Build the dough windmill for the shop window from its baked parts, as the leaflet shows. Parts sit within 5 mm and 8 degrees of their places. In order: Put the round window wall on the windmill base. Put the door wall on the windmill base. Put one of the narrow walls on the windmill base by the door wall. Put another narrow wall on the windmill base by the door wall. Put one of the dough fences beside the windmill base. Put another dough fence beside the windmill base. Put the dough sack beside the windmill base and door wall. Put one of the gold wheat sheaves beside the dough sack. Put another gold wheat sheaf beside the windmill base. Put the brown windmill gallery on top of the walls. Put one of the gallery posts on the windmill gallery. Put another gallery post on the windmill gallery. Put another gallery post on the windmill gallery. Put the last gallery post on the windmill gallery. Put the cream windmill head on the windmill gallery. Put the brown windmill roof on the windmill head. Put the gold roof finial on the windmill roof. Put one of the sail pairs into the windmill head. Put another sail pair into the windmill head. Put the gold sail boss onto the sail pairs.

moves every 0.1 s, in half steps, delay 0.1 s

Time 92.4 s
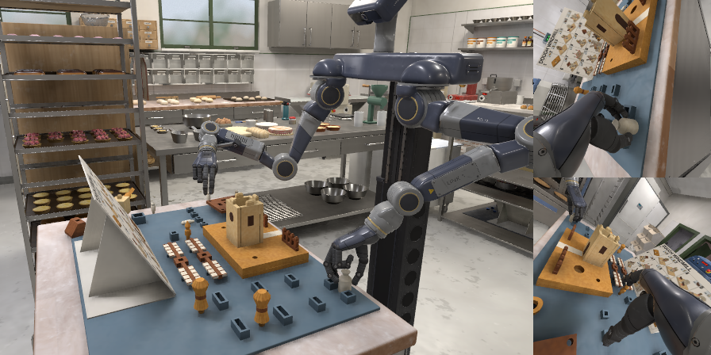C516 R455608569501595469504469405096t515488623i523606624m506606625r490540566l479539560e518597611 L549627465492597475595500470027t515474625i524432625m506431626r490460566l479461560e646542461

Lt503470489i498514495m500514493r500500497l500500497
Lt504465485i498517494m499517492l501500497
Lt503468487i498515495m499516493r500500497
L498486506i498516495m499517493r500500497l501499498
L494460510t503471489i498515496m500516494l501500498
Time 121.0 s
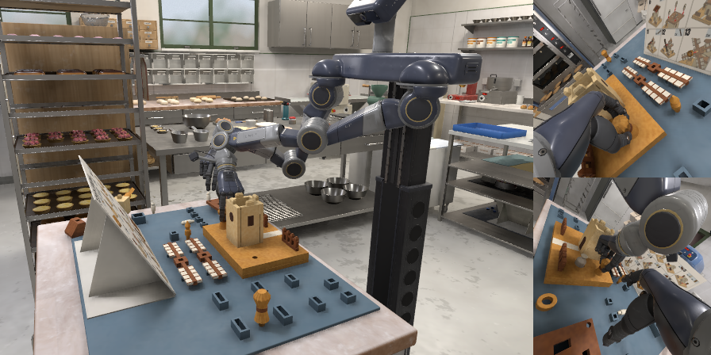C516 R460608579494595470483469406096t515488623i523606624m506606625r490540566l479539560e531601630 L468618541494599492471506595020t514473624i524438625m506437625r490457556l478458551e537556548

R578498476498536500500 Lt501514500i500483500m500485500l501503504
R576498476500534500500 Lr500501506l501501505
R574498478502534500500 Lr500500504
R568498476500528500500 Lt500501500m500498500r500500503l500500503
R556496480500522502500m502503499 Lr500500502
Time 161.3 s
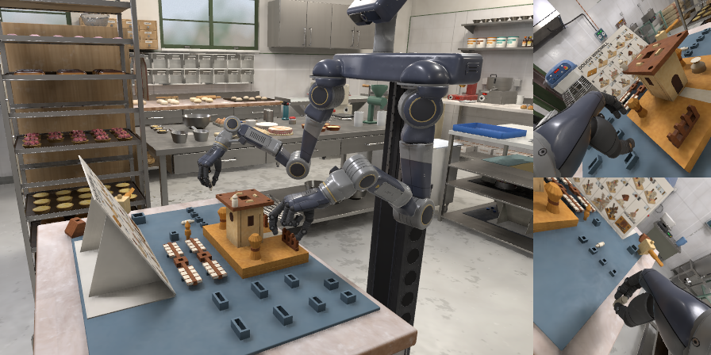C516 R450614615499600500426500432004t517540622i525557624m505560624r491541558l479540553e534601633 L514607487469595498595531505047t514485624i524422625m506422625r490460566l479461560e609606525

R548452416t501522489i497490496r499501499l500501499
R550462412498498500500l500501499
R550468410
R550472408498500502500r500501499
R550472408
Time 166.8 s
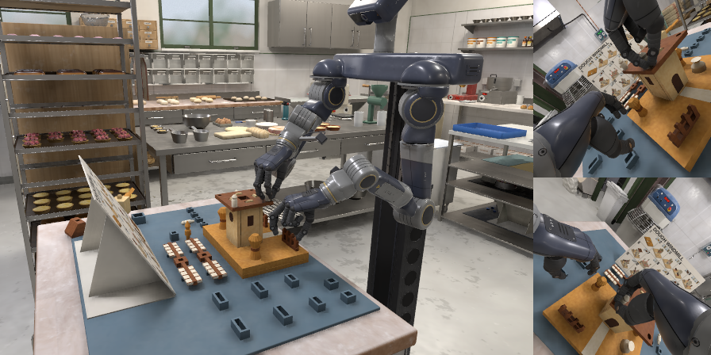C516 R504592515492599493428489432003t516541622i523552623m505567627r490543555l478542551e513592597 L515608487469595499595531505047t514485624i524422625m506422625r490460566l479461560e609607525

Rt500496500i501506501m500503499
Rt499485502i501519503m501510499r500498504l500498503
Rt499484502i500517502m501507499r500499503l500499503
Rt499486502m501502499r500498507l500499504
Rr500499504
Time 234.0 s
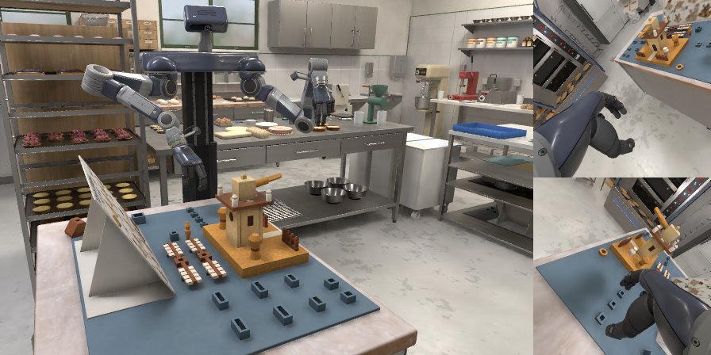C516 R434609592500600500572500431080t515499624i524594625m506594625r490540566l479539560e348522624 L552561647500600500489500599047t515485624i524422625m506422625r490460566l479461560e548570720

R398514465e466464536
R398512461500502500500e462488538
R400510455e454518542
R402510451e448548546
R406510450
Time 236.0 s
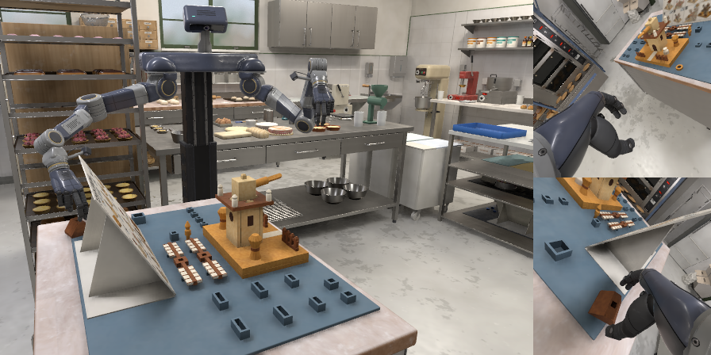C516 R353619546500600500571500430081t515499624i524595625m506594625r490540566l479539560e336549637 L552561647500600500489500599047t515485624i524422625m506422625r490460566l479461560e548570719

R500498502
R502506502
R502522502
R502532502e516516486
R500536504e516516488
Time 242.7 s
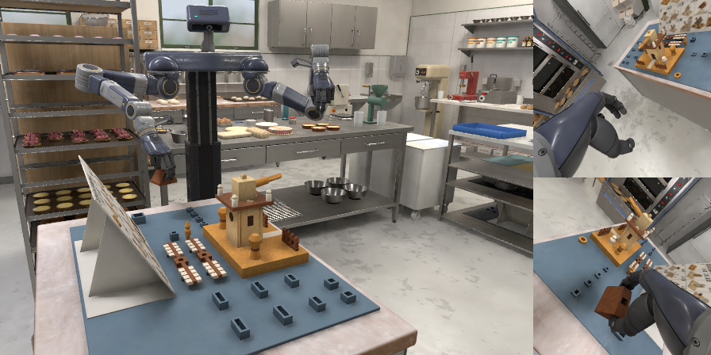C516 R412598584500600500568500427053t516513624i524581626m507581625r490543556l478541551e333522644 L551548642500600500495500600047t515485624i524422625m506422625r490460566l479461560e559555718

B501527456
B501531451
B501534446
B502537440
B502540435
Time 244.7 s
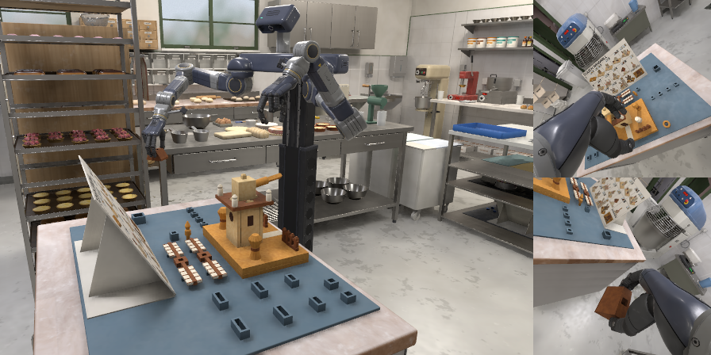C516 R388598667500600500467500406053t515513624i524580626m507581625r490543556l478541551e401522764 L503548572500600500586500551047t515485624i524422625m506422625r490460566l479461560e574555602

B502542433
B502539437
B501535443
B501532448
B501529453
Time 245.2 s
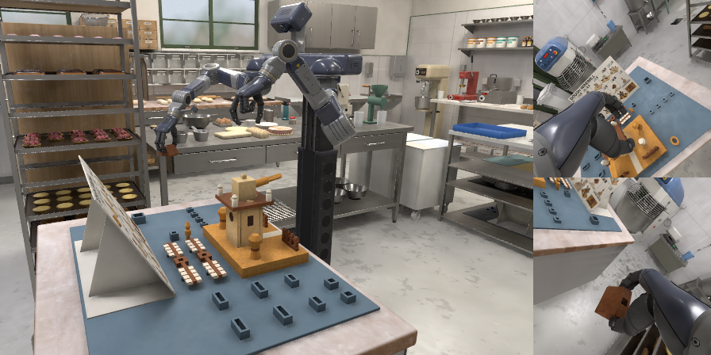C516 R395598686500600500445500416053t515513624i524580626m507581625r490543556l478541551e432522777 L484548566500600500596500529047t515485624i524422625m506422625r490460566l479461560e560555578

B501526459
B500522465
B500518471
B500514478
B500509485
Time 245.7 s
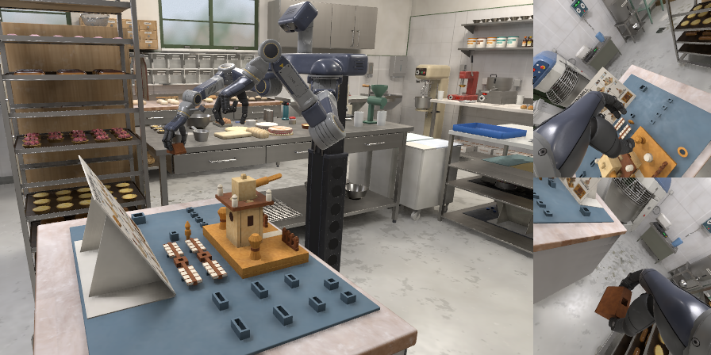C516 R401598696500600500434500425053t515513624i524580626m507581625r490543556l478541551e452522782 L473548564500600500599500515047t515485624i524422625m506422625r490460566l479461560e549555565

B500505492
B500503498
B500506500
Rt502519498 B500514500
B500523500
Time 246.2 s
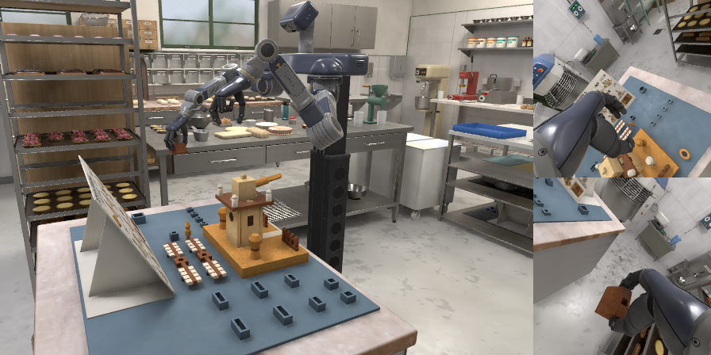C516 R402598697500600499433500426053t515513624i524580626m507581625r490543556l478541551e457522781 L471548564501600500599500513047t515485624i524422625m506422625r490460566l479461560e547555562

R506494492502500500500 B499530500
B499537500
R506496496 B499543500
B499549500
B499554500
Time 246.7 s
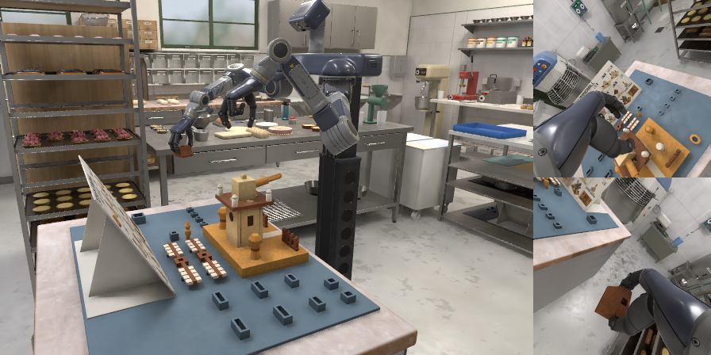C516 R412598679500600500433500426053t516513625i524581626m507581625r490543556l478541551e465521765 L481548546500600500599500513047t515485624i524422625m506422625r490460566l479461560e555556546

B499558500
B499562500
B499565500
B498566500
B498567500
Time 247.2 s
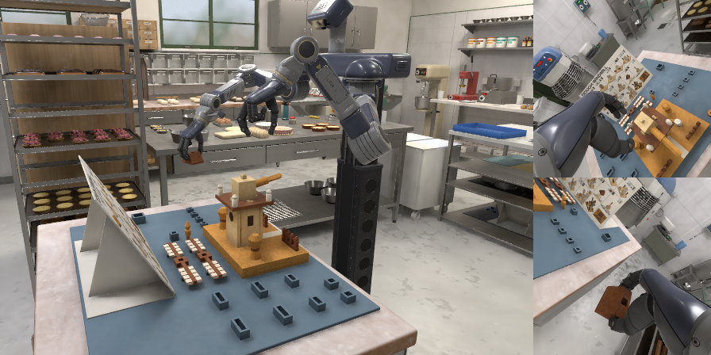C516 R428598650500600500433500426053t516513625i524581626m507581625r490543556l478541551e481521737 L497548517500600500599500513047t515485624i524422625m506422625r490460566l479461560e571555518

B499567500
Rt501518498 B499565500
B499562501
B499560500
B499556500
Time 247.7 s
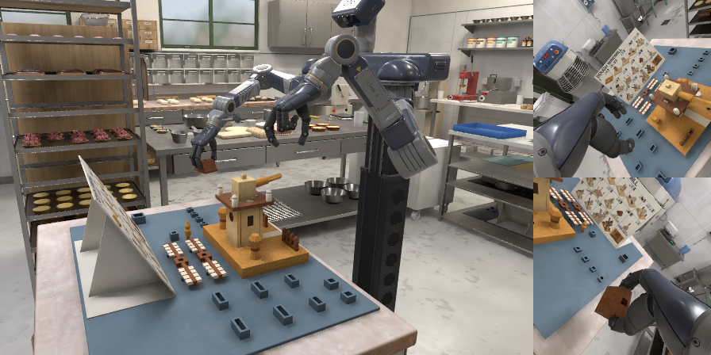C516 R445598618500600500433500426053t515513625i524580626m507581625r490543556l478541551e498521705 L515548485500600500599500513047t515485624i524422625m506422625r490460566l479461560e588555486

B498551500
B499545500
B499539500
B499532500
B499525500
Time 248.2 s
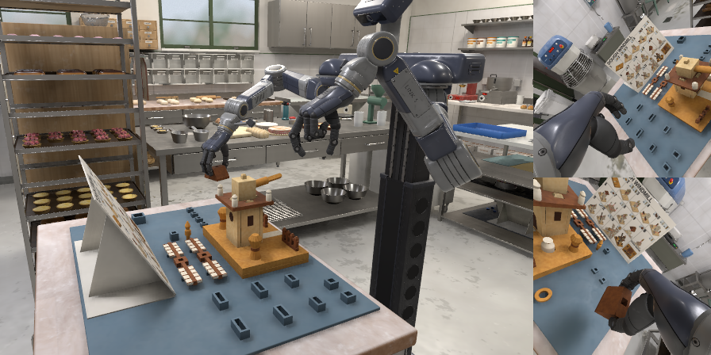C516 R458598595500600500433500426053t515513625i524580626m507581625r490543556l478541551e511521682 L527548462500600501599500513047t515485624i524422625m506422625r490460566l479461560e601555462

B500518500
B500510500
hold
hold
hold
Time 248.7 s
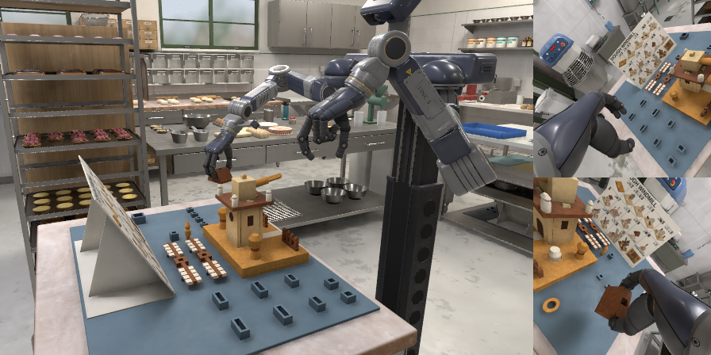C516 R461598590500600500433500426053t515513625i524580626m507581625r490543556l478541551e515521674 L530548457500600500599500513047t515485624i524422625m506422625r490460566l479461560e605555455

hold
hold
hold
R510484476500504500500 L496522512500502504500e518510502
R518468454500506500500 L484548528500502508500e526530508
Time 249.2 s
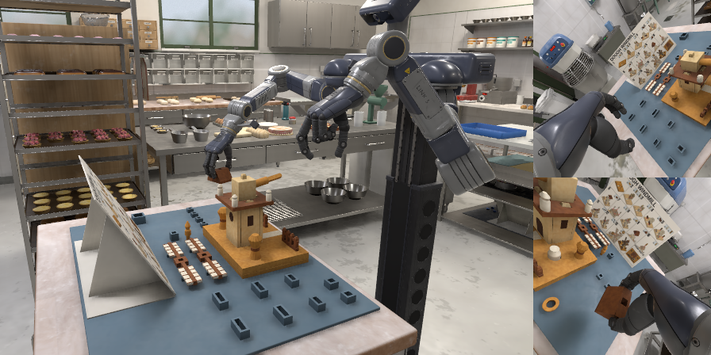C516 R461597590500600500432500426053t515513625i524580626m507581625r490543556l478541551e515521674 L530548457500600500599500513047t515485624i524422625m506422625r490460566l479461560e605555455

R526454434500508500500 L478568538498504514500e518560524
R530446422500512500500e464490458 L474582542498504516500e514580538
R534444414500512500500e458516454 L470588546498504516500e512590550
R534444412500512500500e452520444 L470590550498504518500e508596564
R534446410500512500500e448522428 L470590552498506518500
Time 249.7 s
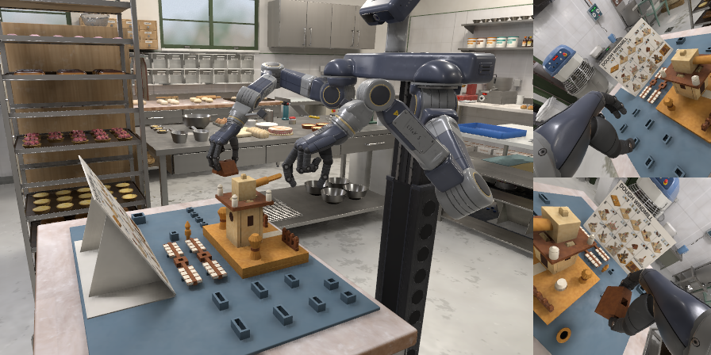C516 R468584569501600500426500433053t515513625i524580626m507581625r490543556l478541551e507518665 L522570468487599499599513510047t515485624i524422625m506422625r490460566l479461560e610572463

R534450410500514500500 L470590550500506516500
R534458408500514500500 L472586548500504516500
R536462404500514502500 L474582544498504516500
R539468400500514502500e473474386 L478568536498504514500
R539472400500512500500e483474384 L484550526498502510500
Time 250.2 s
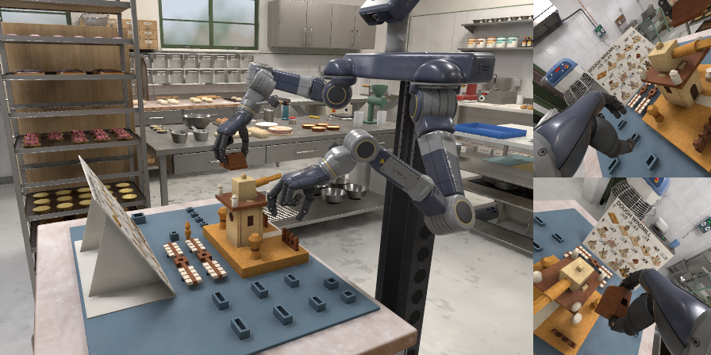C516 R477573543500600500417500444053t515513625i524580626m507581625r490543556l478541551e494517641 L513593481472596499596528505047t515485624i524422625m506422625r490460566l479461560e615594485

R536476404500512500500e493480386 L494526514
R534480414498512500500e501488396 L500508506500500502500
R526496438498510502500
R516512464
R506514486500502500500
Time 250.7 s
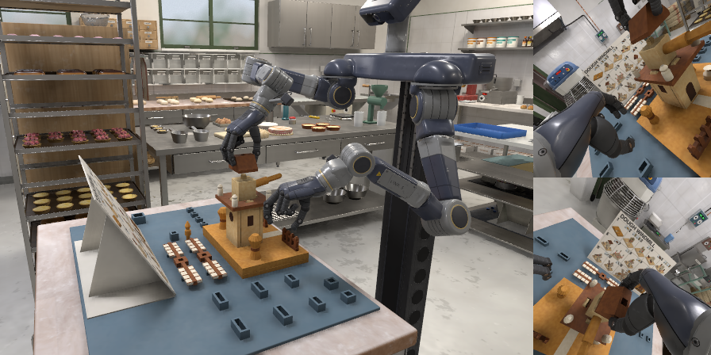C516 R485569521500600500412500453053t515513625i524580626m507581625r490543556l478541551e492512613 L511599483469595499595531504047t515485624i524422625m506422625r490460566l479461560e617599493

R502504498
hold
hold
hold
hold
R500498504 L502498502
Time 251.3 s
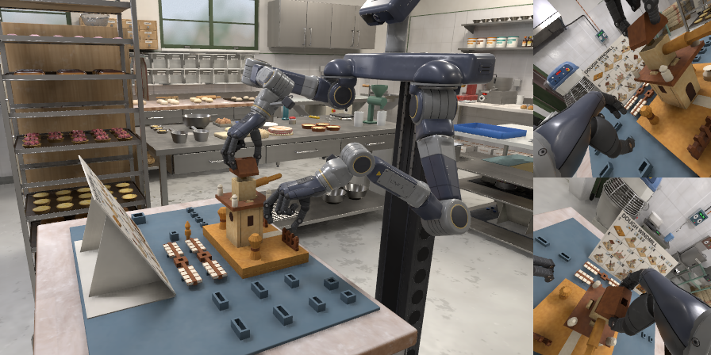C516 R485571520500600500412500453053t515513625i524580626m507581625r490543556l478541551e492514610 L511598484469595499595531504047t515485624i524422625m506422625r490460566l479461560e617599493

L500498504
hold
R502498504
hold
hold
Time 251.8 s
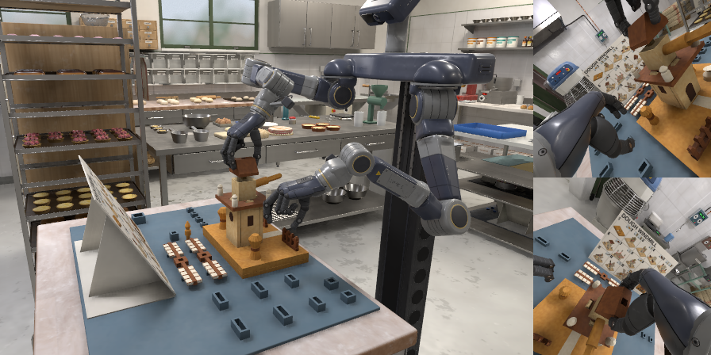C516 R485571520500600500412500453053t515513625i524580626m507581625r490543556l478541551e492514610 L511598484469595499595531504047t515485624i524422625m506422625r490460566l479461560e617599492

R500500502500500498500
R500502502498500496500 L502498502
R500506502498498496500
R502512502
R502518502
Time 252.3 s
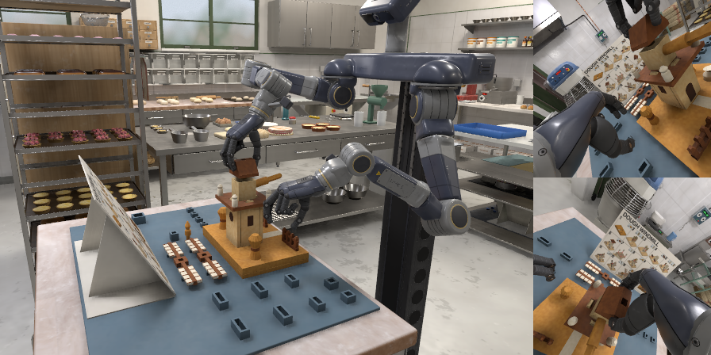C516 R485572520502600499412502452053t515513625i524580626m507581625r490543556l478541551e492515611 L511598484469595499595531504047t515485624i524422625m506422625r490460566l479461560e617599492

R502518502
R502512502
hold
Rt500518497m499492499
hold
Rt500514498i500494499m499494499 L502494502
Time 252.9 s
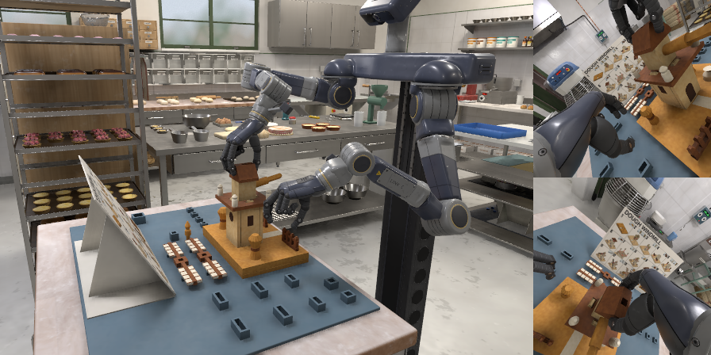C516 R485575520502600499412501452053t515512625i524580625m507580625r490543556l478541551e492517611 L511598484469595499595531504047t515485624i524422625m506422625r490460566l479461560e617599492

Rt500505500i500498500m500498500 L502472500
Rt500499500i500501500m501501500 L504450500
Rt500498500i500502500m501502500 L504444500
R500498504t500497500i500503500m500503500 L502448500
R500474504t500496500i500504500m500504500 L502468500
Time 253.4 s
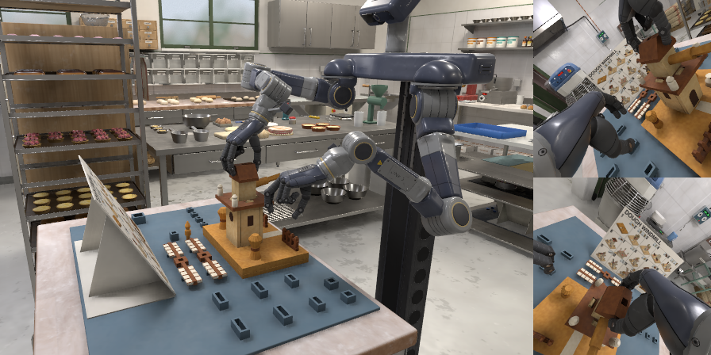C516 R485575520502600499412501452057t515510624i524582625m507582625r490543556l478541551e492517611 L511590483469595499595531504047t515485624i524422625m506422625r490460566l479461560e614595486

R496448504t500493500i500507500m500507500r500500503l500499503e506470504 L502488502
R478434508500492500500t500495500r500499504
R458442514500484502500r500498507l501498506
R444496520500480502500r500499504l501499503
R438554522500480500500r500501504
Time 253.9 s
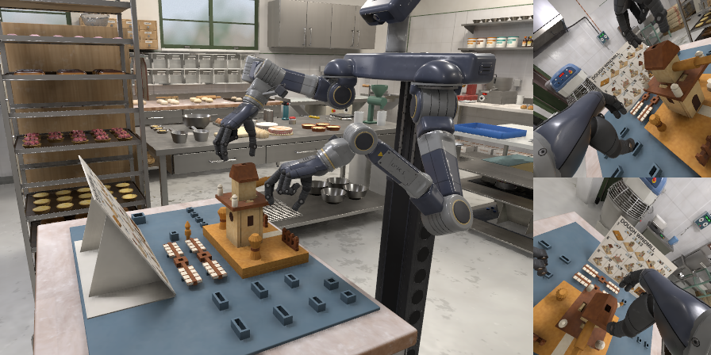C516 R480563521502600500415501447070t515504625i524589625m507590625r490541560l478540554e492512615 L511585483469595499595531504047t515485624i524422625m506422625r490460566l479461560e613593483

R438584522500480500500r500500502l500500502e490554534
R440588520500478502500r500500502
R442586518498478502500
R444584518498480502500r500499501l501500502
R444584520500480502500r500499501e500556510
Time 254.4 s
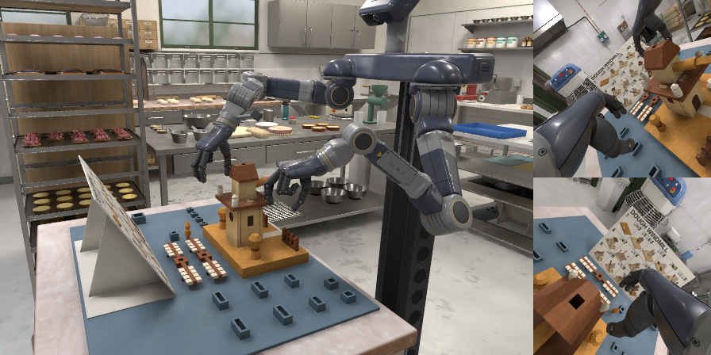C516 R462583526501600500428501431071t515504625i524590625m507590625r490541565l478539558e490527623 L511586483469595499595531504047t515485624i524422625m506422625r490460566l479461560e613593483

R442586520500480502500r500499501e502556502
R442582520498480502500e504556500
R448578518498482502500
R458562514500484502500
R470544510500488502500
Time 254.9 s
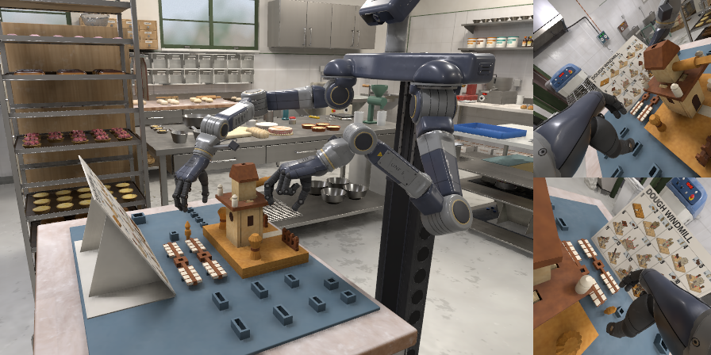C516 R446607531501600500442500419071t515504625i524590625m507590625r490540566l479539559e491542625 L511586483469595499595531504047t515485624i524422625m506422625r490460566l479461560e613593483

R484522506
hold
hold
hold
R502518502t500504500i500496500m499496500
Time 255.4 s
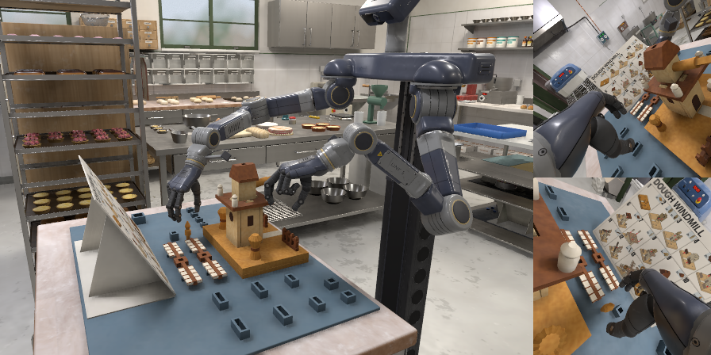C516 R442613532500600500446500416071t515504625i524590625m507590625r490540566l479539559e492548623 L511586483469595499595531504047t515485624i524422625m506422625r490460566l479461560e613593483

R502540502t500511500i500488500m499488500
R502552502500498500500t500511500i500488500m500488500
R502550502t500511500i500494500m500493500e506524484
R502542502t500503500i500495500m500495500
R502530502t500502500i500497500
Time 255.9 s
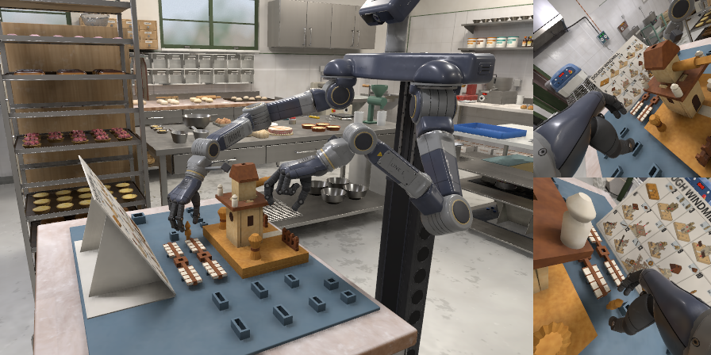C516 R442623533500600500447500415048t515515625i524578625m506578625r490540566l479539559e493553621 L511586483469595499595531504047t515485624i524422625m506422625r490460566l479461560e613593483

R504514502t500502500i500498500m500498500
Rt500513498i499494499m500494499r500500498l500500498
R502498502t500503500i500498500m500498500r500500501l500499500
Rt500498500i500501500m500501500r500500501l500500501
Rt500501501i500498501m500497501l500500501
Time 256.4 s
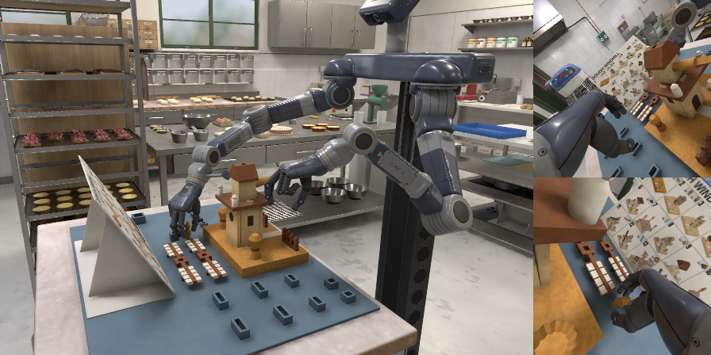C516 R442627533500600500447500415033t515524624i523572625m506572625r490540565l479539558e494555620 L511586483469595499595531504047t515485624i524422625m506422625r490460566l479461560e613593483

R502498500t500511500i500489500m500488500
Ri500488500
Rt500504500i500496500m500498500
Rt501511497i499494498m500495498r500500499l500500499
Rt500501500i500496500m500496500r500501500l501500500
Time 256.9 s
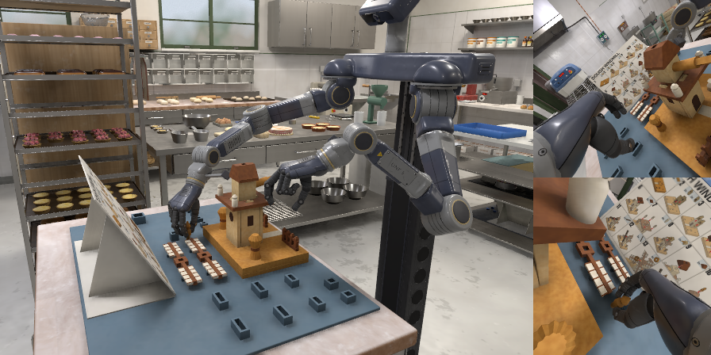C516 R442627533500600500447500415017t515531624i524563626m506563625r490540566l479539560e494555620 L511586483469595499595531504047t515485624i524422625m506422625r490460566l479461560e613593483

Rt499502500i500496500r500501500
Rt501510497i499495498m500497498r500500499
Rt503527488i498489495m499491494r500500497l500500498
Rt504534483i498486493m499487492
Rt504530485i498485494m499487494r500500497l501500497
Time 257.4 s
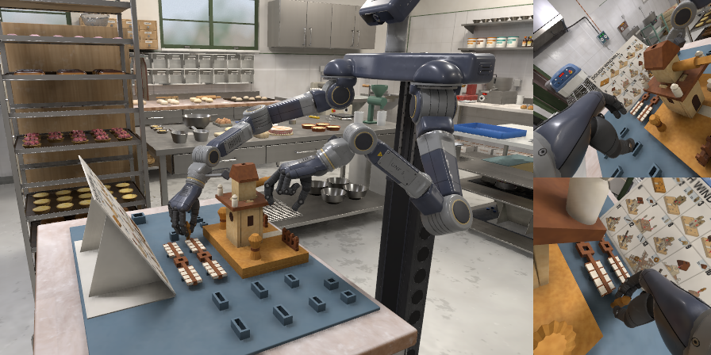C516 R442627533500600500447500415010t516535623i523561625m506560624r490540565l479539559e494555620 L511586483469595499595531504047t515485624i524422625m506422625r490460566l479461560e613593483

Rt503530485i497481492m500486493r500500497
R502494502i496480492m500485493l501501497
R504474502t503528486m500487493r500500497
R506448500t503527487i496482493m500488494l500500498
R514426498500494500500t502525488r500501497l500500498
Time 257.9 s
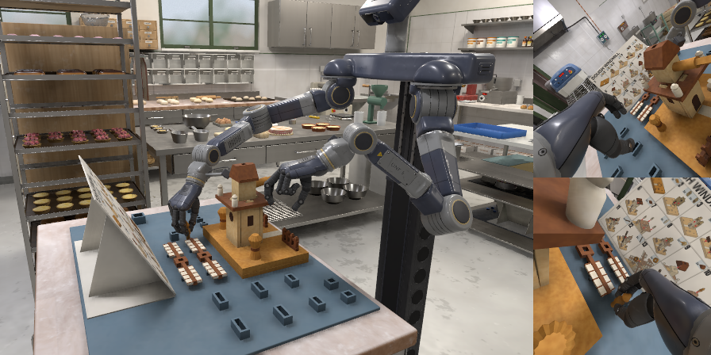C516 R442625533500600500447500415008t516538622i524562625m505559624r490540560l480540555e493554621 L511586483469595499595531504047t515485624i524422625m506422625r490460566l479461560e613593483

R522412496500488500500t502524489i497483493m501489495l500500498e490456516
R528408494500486500500t502523489m501490495r499501498e490450514
R534408492500484500500t502523490i497483494m500490495r499501498l500501499
R542410490498478500500
R548412488498474500500t501522490i497484494r500501499l500501499
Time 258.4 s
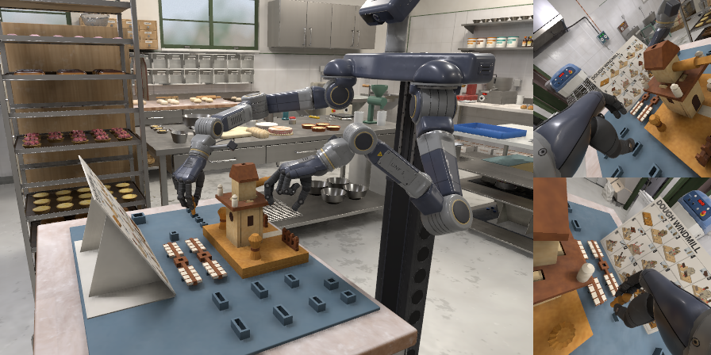C516 R448603531499600500456500410008t517537622i524562625m506559624r490541557l479540552e491543626 L511586483469595499595531504047t515485624i524422625m506422625r490460566l479461560e613593483

R554414486498472500500t501521491m500491496r500501499l500501499e496464502
R556416486498472498500
R556418486498470498500t500520491
R556418486498470500500
R558418486498470500500e498470488
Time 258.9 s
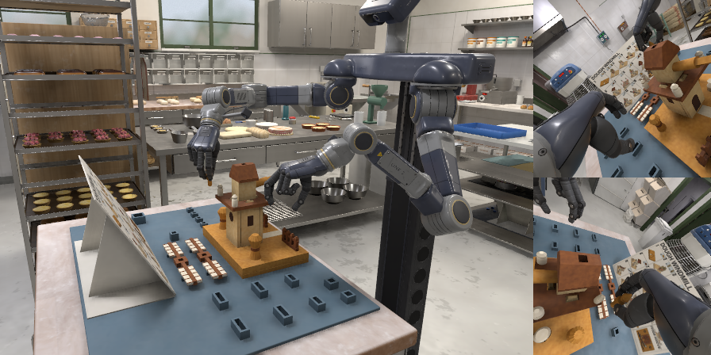C516 R462579527500600498481498402008t516537622i524562625m505559624r490543556l478542551e490534627 L511586483469595499595531504047t515485624i524422625m506422625r490460566l479461560e613593483

R558418486498470500500e498466482 Le502494494
R556418486498472500500e500466480
R556424486498472498500
R556452486498470498500
R554488486498472500500
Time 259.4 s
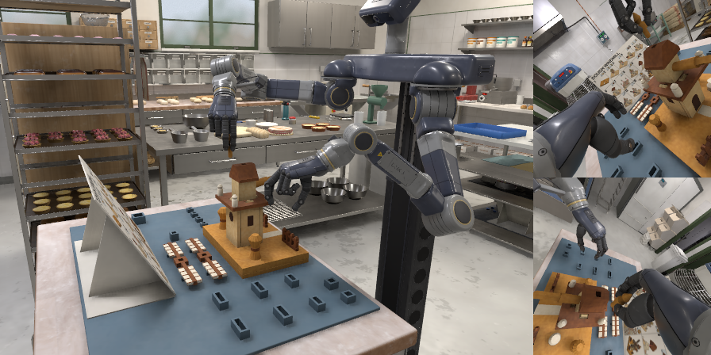C516 R477557523500600496508496400008t516537622i524562625m505559624r490543556l478542551e490526624 L511586483469595499595531504047t515485624i524422625m506422625r490460566l479461560e613593482

R538518492500480500500
R520532496500490500500
R510526500500496500500
hold
hold
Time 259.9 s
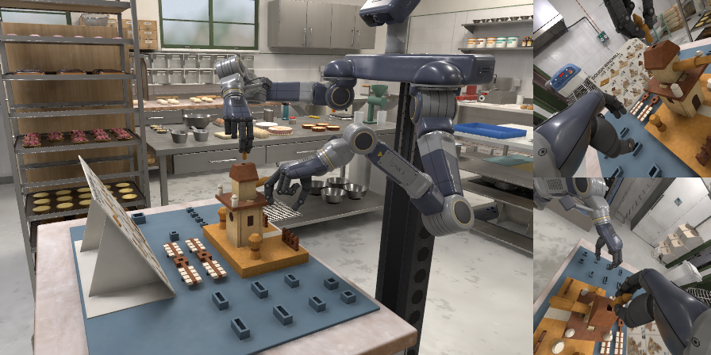C516 R485560520501600495524495403008t516537622i524562625m505559624r490543556l478542551e490530621 L511586483469595499595531504047t515485624i524422625m506422625r490460566l479461560e613593482

hold
R500500504498500500500
R500502504494500500500
R500504506494500500500
R498504506496500500500
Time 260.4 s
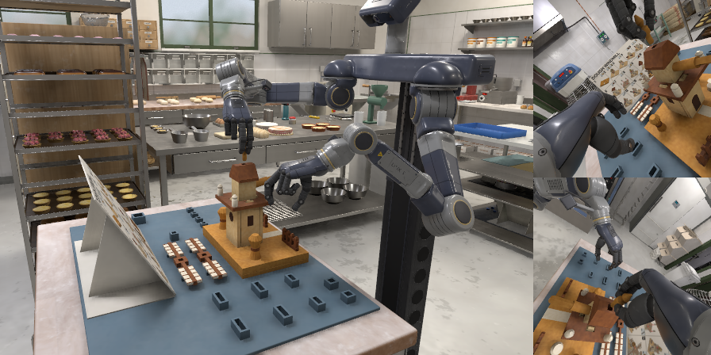C516 R485561520501600493524493403008t516537622i524562625m505559624r490543556l478542551e490531622 L511586483469595499595531504047t515485624i524422625m506422625r490460566l479461560e613593482

R498504506494500500500e500504508
R500506506494500500500
R502508504
R502512502
R502514502t500520492i497483493
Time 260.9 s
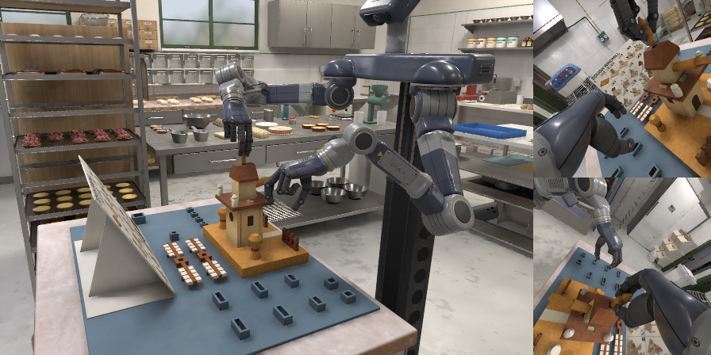C516 R484563521501599489524489404008t516537622i524562625m505559624r490543556l478542551e490533625 L511586483469595499595531504047t515485624i524422625m506422625r490460566l479461560e613593482

R502514502
R502508502
hold
hold
R502508502
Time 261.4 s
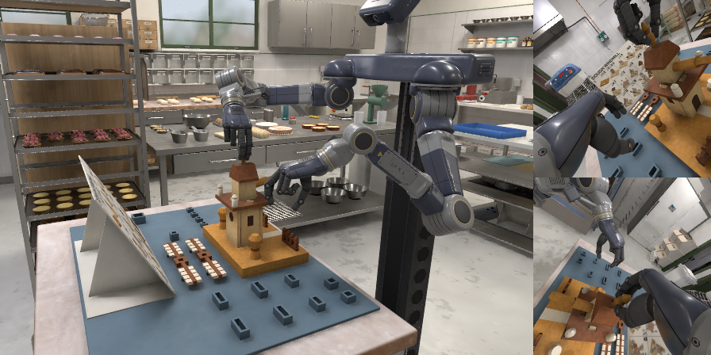C516 R484565521501599489524489404009t515536623i523561625m505559624r490543556l478542551e490535625 L511586483469595499595531504047t515485624i524422625m506422625r490460566l479461560e613593482

R502518502
R502518502
R502512502
hold
Rt501522491
